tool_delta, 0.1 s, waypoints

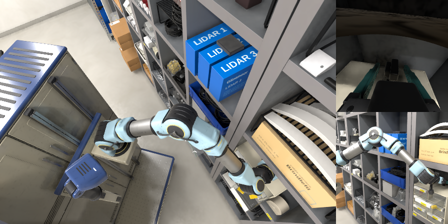R 412 857 231, 78 38 50, 54 0 -84, 65. Camera 1927, -10 87 49, 99 12 0

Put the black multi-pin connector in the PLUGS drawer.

R500500500500501501440
